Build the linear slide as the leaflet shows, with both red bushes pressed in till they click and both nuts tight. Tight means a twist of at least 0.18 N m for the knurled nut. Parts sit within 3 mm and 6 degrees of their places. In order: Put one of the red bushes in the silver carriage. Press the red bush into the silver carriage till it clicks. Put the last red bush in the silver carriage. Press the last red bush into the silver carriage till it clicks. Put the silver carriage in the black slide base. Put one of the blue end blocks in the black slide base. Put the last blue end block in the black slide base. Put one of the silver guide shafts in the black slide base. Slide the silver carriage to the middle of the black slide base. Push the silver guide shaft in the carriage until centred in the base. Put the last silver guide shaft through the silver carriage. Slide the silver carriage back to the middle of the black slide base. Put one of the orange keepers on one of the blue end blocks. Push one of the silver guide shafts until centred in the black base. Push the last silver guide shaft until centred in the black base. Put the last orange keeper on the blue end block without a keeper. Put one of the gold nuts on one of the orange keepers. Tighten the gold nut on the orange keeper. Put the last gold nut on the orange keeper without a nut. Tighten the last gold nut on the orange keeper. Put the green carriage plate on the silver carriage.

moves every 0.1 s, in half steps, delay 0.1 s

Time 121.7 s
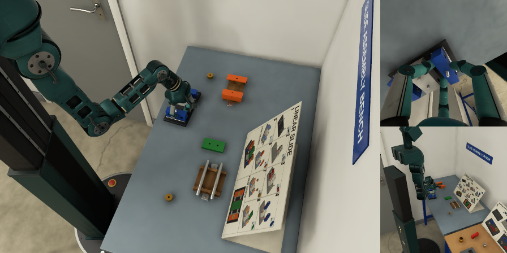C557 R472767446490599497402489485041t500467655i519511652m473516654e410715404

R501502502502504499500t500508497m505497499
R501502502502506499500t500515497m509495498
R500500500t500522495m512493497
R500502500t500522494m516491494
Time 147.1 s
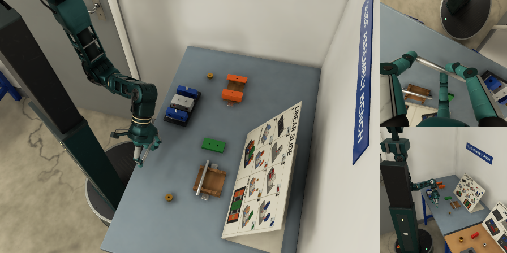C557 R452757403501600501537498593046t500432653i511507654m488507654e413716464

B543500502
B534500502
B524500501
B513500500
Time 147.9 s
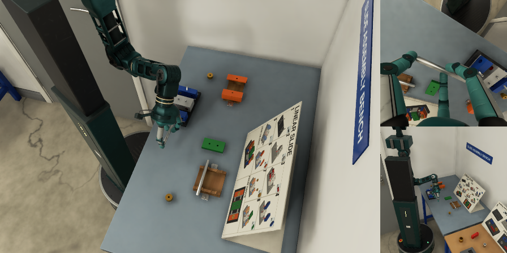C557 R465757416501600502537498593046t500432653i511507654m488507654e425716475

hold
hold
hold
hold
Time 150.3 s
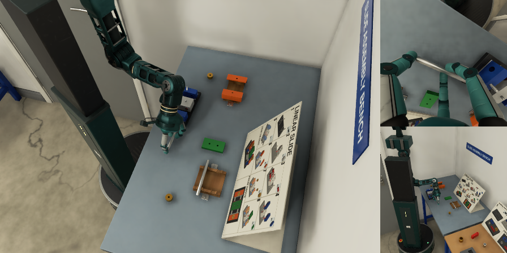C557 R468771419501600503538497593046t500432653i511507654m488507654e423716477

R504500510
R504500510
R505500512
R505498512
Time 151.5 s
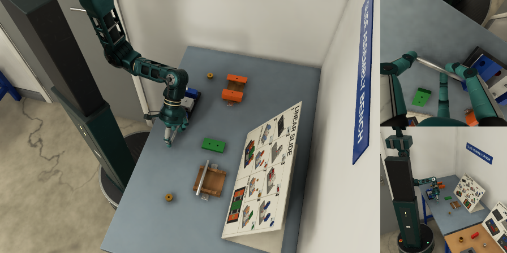C557 R471771427501600502538497593046t500432653i511506653m488507654e422716478

R505500512497500500500
R505500512
R504500510498500501500
R504500510
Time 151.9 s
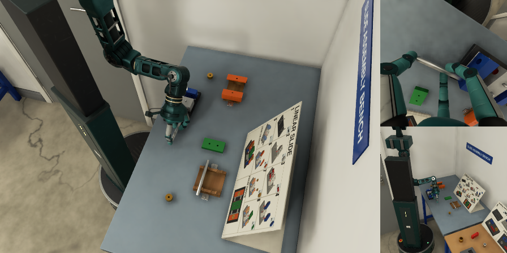C557 R472771429501600501538499593046t500432653i511506653m488507654e422716479

R505500512
R505500512
R505500512
R505500512
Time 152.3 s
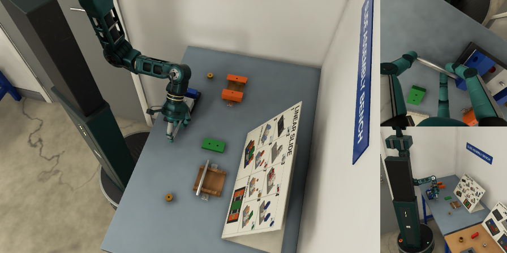C557 R473771431500600500538500593046t500432653i511506653m488507654e422716479

R504500510
hold
R500500503
hold
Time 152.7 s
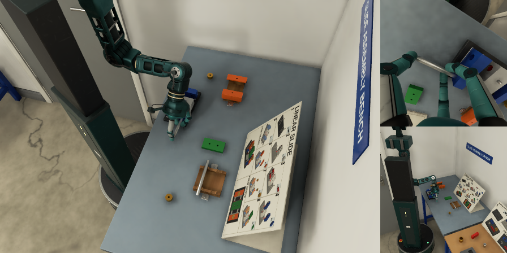C557 R473771433500600500538500593046t500432653i511506653m488507654e422716479

hold
Rt500522500i508505500m492504500
Rt500527501i508504499
Rt500528500m492504499
Rt500525498i507504501m494503500
Rt500522498i502501501m500500501
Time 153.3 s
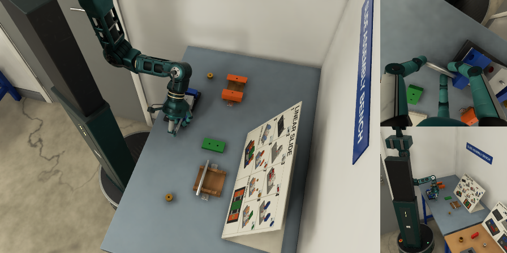C557 R473771433500600500538500593039t500458653i518510652m481511654e422716479

Rt500518499i500500501m502499501
Rt500515500i498499500
Rt500513500i498499500m503499500
Rt500514499
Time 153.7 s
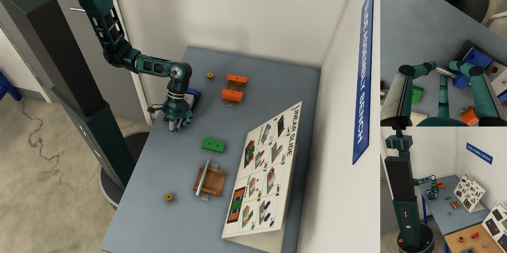C557 R473771432500600500538500593026t500478653i519511653m482510654e422716479

Rt500515497
Rt500511496
Rt500503495
Rt500492496
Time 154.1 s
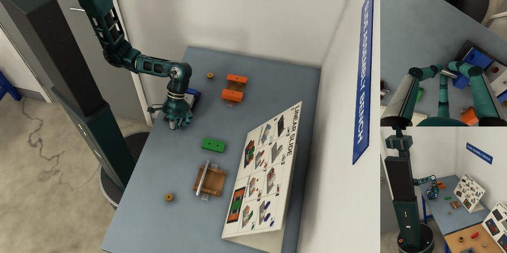C557 R473771433500600500538500593016t500491651i518510653m483510655e422716479

Rt500493496
Rt500498498i500500501
Rt500515501i495497501m503498501
Rt500533498i497498505m501500505
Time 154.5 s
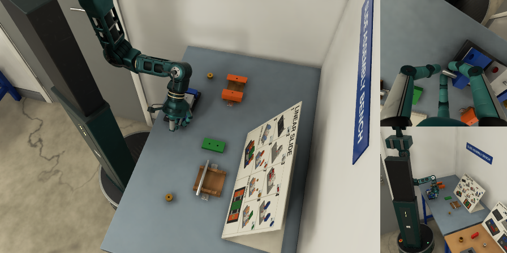C557 R473771433500600500538500593020t500486647i518510654m483510655e422716479

Rt500543490i498499506m499500507
Rt500536486i499499505m501500505
Ri504502504
Rt500526482i499500502
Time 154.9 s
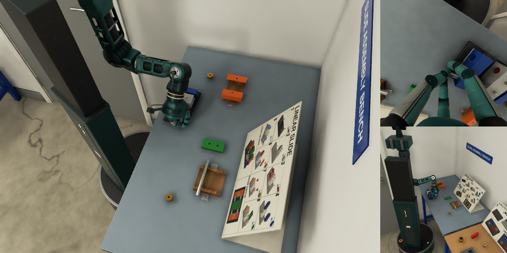C557 R473771431500600500538500592018t500513651i516509661m483510662e422716479

Rt500512492i498499500m502499499
Rt500508494i488493490m507496492
Rt500497500i494497474m503498475
Rt500488503i499500458m497502458
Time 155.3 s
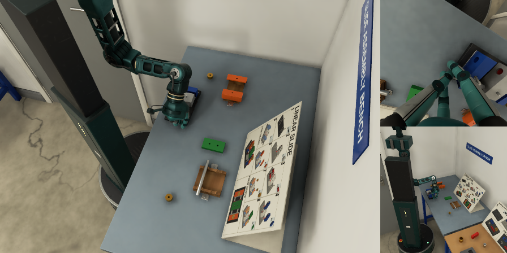C557 R473771431500600500538500592010t500515650i510506657m489506657e422716479

Rt500486503i505503459m495503462
Rt500486505i504503471
Rt500493501i504502491m496502489
Rt500497500i503502497m497502494
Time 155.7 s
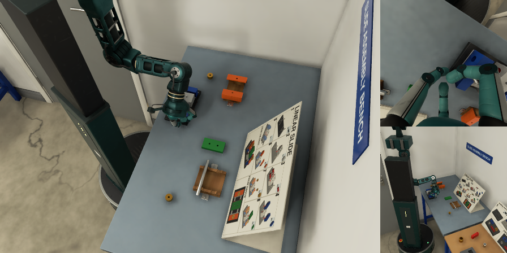C557 R473771433500600500538500593008t500502653i515509615m485509617e422716479

Ri502501498
R500498497500492500500
R500494500500476500500
R501490502500464500500
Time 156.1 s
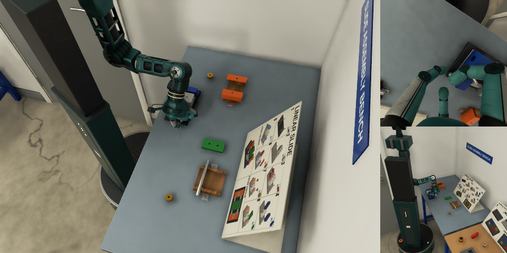C557 R473771433500600500534500594010t500500652i517510613m483510612e421716480

R500490503499460498500
R500492503499466498500
R501498504500474500500
R502500506500484500500
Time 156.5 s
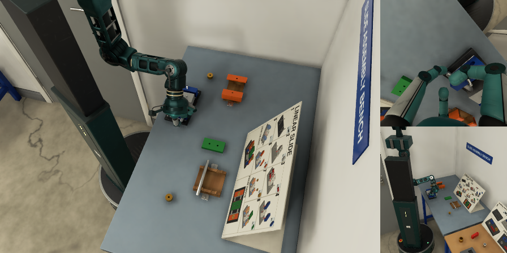C557 R473769433500600500509500600010t500500652i517510613m482510612e417716482

R505504509
R505502512
R505500512
R503500513
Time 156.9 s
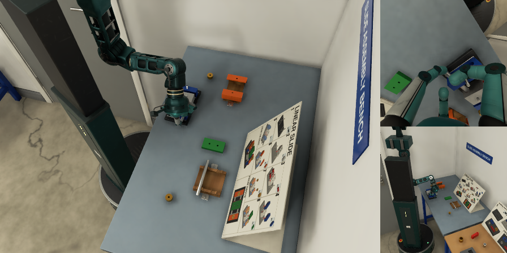C557 R474769435500600500504500600011t500499653i517510613m482510612e416716482

R505502512500500500500
R506502513t500503499
R507502515t500505498
R502502499
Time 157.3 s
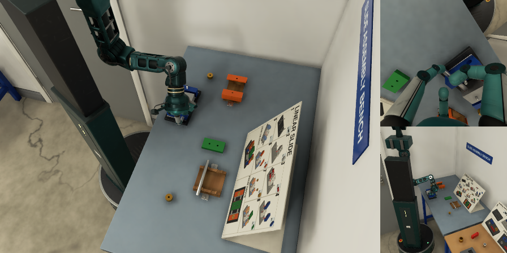C557 R475769436500600499504501600014t500495655i517510613m482510612e416716482

Rt500508496
Rt500509496
Rt500508496
hold
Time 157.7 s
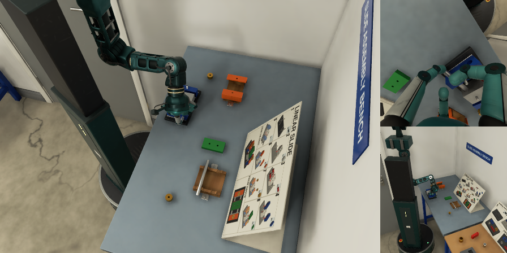C557 R475769436500600500504500600012t500497654i517510613m482510612e416716482

Rt500508496
R500496500t500508496
R496486490
R494468484t500507496
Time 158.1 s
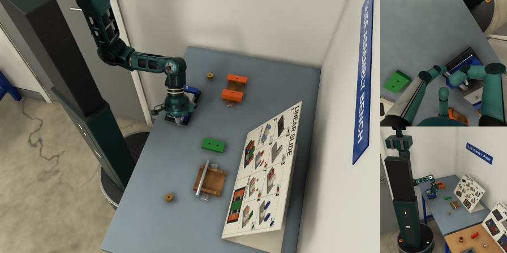C557 R474769435500600500504500600012t500502652i517510613m482510612e416716482

R493450482t500502498
R494446487t500496502
R495454488t500494503
R498470494
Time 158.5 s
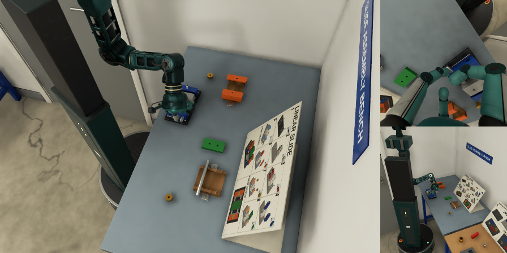C557 R473759432500600500504500600013t500504650i517510613m482510612e418716481

R500486497
hold
hold
hold
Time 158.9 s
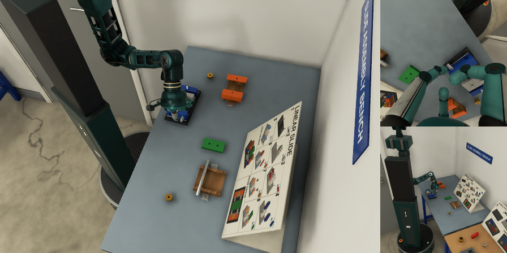C557 R473756432500600500504500600011t500501652i517510613m482510612e419716481

Rt500495502i501500504m500500504
Rt500475508i508505522m492505522
Rt500448508i530517538m471517538
Rt500431501i544526535m456525535
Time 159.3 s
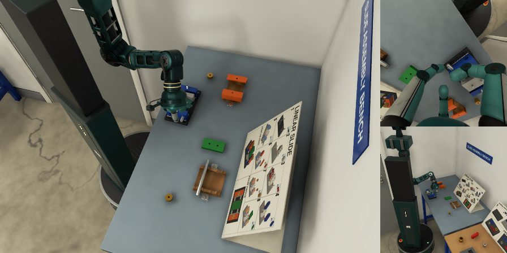C557 R473756431500600500504500600039t500476660i526515635m474515634e419716481

Rt500440493i547527518m453527518
hold
Rt500484494
Rt500495498m495503499
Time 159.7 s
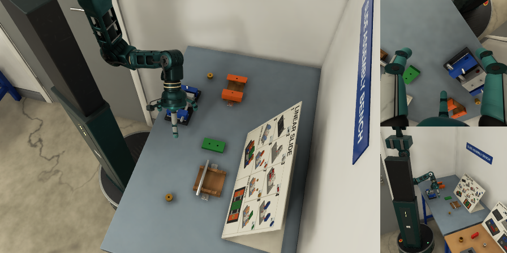C557 R473756431500600500504500600146t500419654i570541653m430541653e419716481

hold
Rt500507503i498499501m502499502
Rt500531509i487493506m516490507
Rt500563509i468481510m538478511
Rt500588494i450471508m547473508
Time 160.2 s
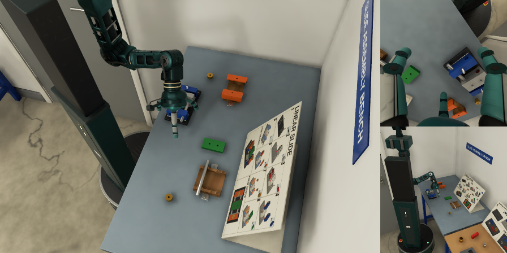C557 R473756431500600500504500600129t500434659i566538656m435538656e419716481

Rt500592471m542476503
Rt500559473i475485500m524486500
Ri491495500
Rt500505496i497498499m504497499
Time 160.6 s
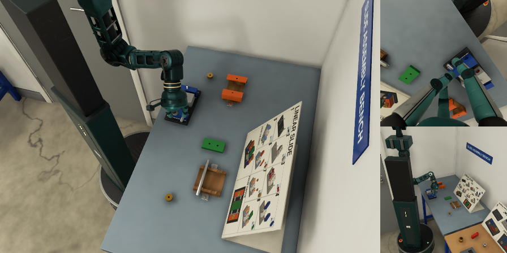C557 R473756431500600500504500600038t500531638i522513663m478512663e419716481

Rt500493506i489493491m509495492
Rt500483511i492495474m507496474
Rt500475513i495497458m504498458
Rt500475511i506503459m494503459
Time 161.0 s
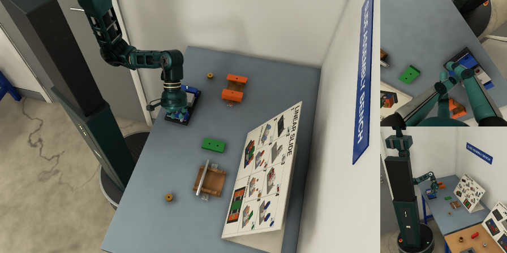C557 R473756431500600500504500600013t500523644i509505647m491505647e419716481

Rt500478510i506503476m494504476
Rt500480511i501500483m499501483
Rt500492503i502501495m498501495
Rt500497501
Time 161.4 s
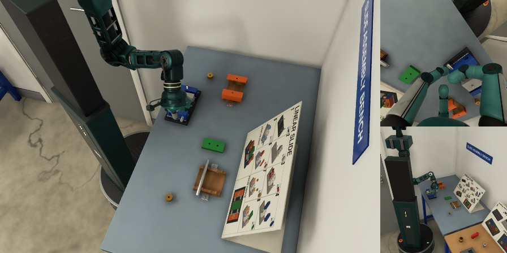C557 R473756431500600500504500600009t500503652i516509614m484509614e419716481

R503508503
R505522506500498500500
R505536509500496500500
R505544509500496500500
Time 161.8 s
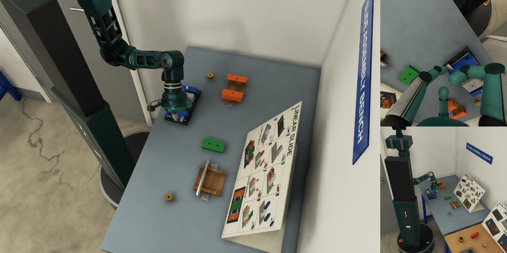C557 R474759432500600500503500600010t500500653i517510613m483510613e418716481

R504544507
R501538504
R501526502
hold
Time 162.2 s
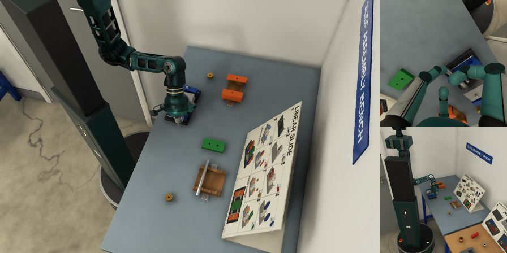C557 R474768433500600500502500600010t500500653i517510613m483510613e417716482

R500502500
hold
hold
R500500503
R502502506
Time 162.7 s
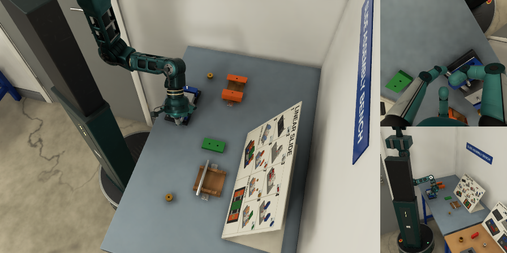C557 R474769434500600500502500600010t500500653i517510613m483510613e416716482

R505504509
R505504512
R505504512
R505504512
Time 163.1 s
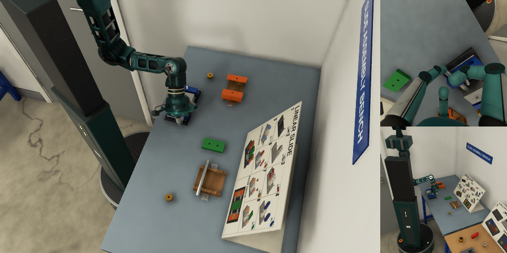C557 R475769435500600500502500600010t500499653i517510613m483510613e416716482

R505504515
R500500500500500500500t500503498
R500502497t500505497
Rt500506497
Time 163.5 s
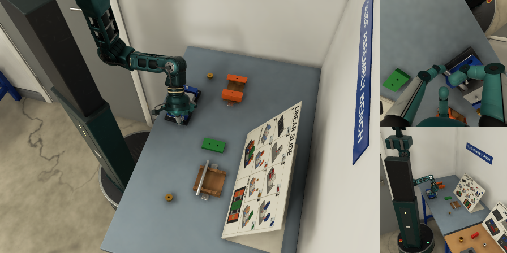C557 R475769435500600499502501600011t500498653i517510613m483510613e416716482

R501502502
Rt500505497
hold
R500500503
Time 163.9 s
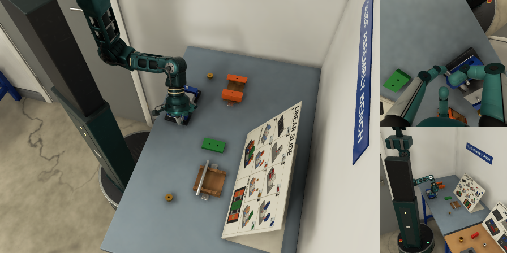C557 R475769435500600499502501600010t500499653i517510613m483510613e416716482

R499494498t500504498
R499488498
R501486504
R504490510t500499501
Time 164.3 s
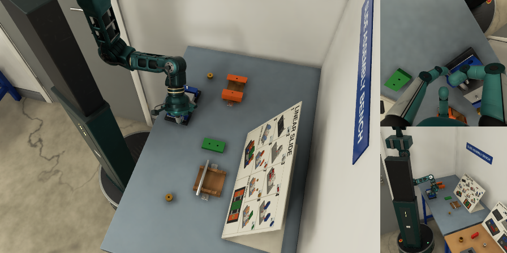C557 R475767435500600499502501600011t500503651i517510613m483510613e416716482

R504494507t500497502
hold
R500500500
hold
hold
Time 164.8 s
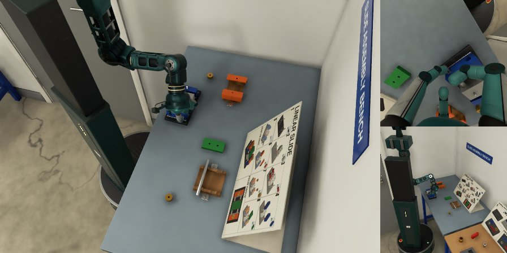C557 R475767436500600499502501600010t500500653i517510613m483510613e416716482

R500504500
R501508504
R504506507
R504504510
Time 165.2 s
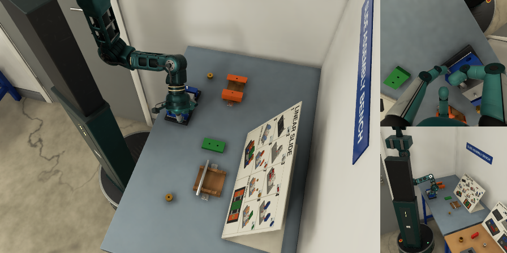C557 R476767437500600499502501600010t500501652i517510613m483510613e416716482

hold
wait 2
Rt500498501
hold
R497504497
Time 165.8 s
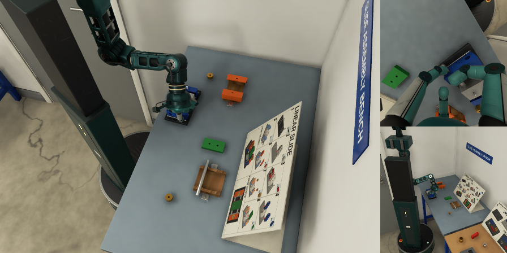C557 R476767437500600499502501600010t500501652i517510613m483510613e416716482

R495504491
R494506487t500497502
R495512488t500496502
R496514493t500495503
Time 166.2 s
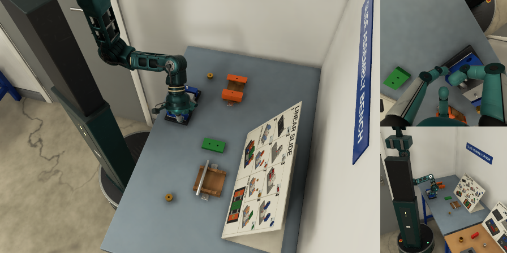C557 R475768435500600499502501600012t500504650i517510613m483510613e416716482

Rt500492504
R497510500
R497510500501500502500t500489506
hold
Rt500488507
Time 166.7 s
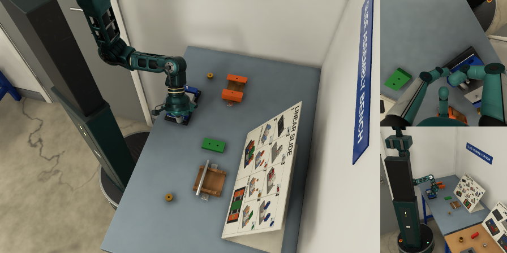C557 R475768435500600500502500600013t500506649i517510613m483510613e417716482

R497508503t500487507
R498508507
R501510510t500486508
R502510511t500487508
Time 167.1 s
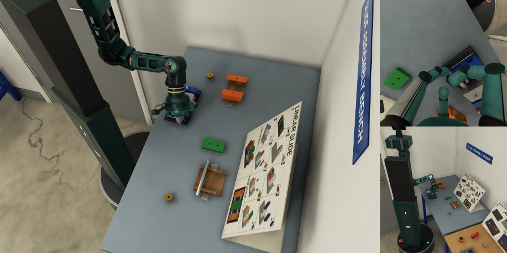C557 R475768436500600500502500600011t500503650i517510613m483510613e416716482

R503512513t500487507
R502502496500500500500t500487507
hold
R502506496
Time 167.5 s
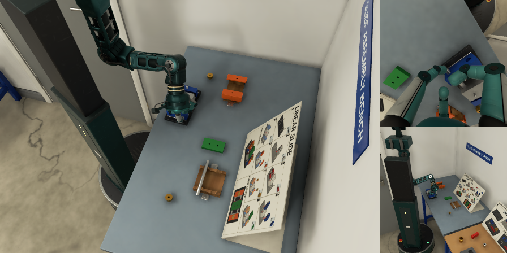C557 R475767436501600499502501600013t500494655i517510613m483510613e416716482

Rt500505497
Rt500510495
Rt500510495
R497494497
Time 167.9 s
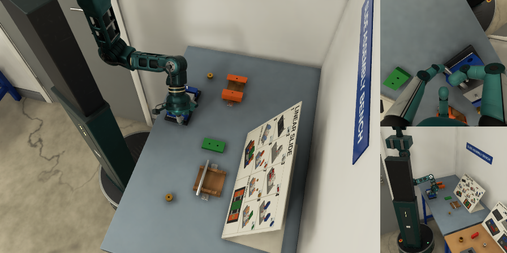C557 R475768436500600500502500600012t500497654i517510613m483510613e416716482

R495486485t500504498
R494472478
R494454481t500501500
R494446487
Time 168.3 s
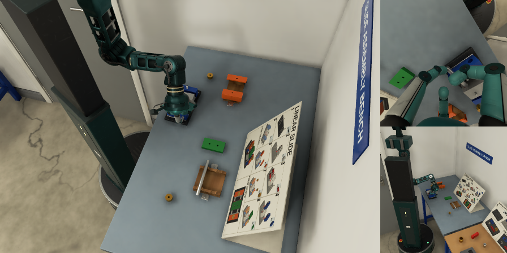C557 R474762433500600500502500600010t500500652i517510613m483510613e417716482

R495452491
R498466494
R500484497
hold
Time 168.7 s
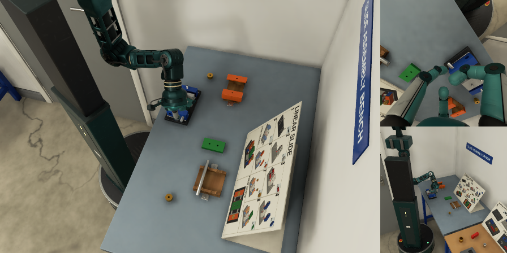C557 R474755431501600499502501600010t500500653i517510613m483510613e419716481

R500500500
hold
Rt500497501i501500502m499500502
Rt500480506i506504517m494504517
Rt500457509i525514536m475514536
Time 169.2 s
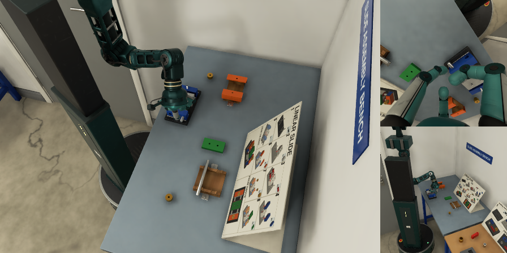C557 R474755431500600500502500600011t500499653i517510614m483510614e419716481

Rt500430502i546527537m454527537
Rt500436495i549528522m451528522
hold
Rt500482493i515509498m485509498
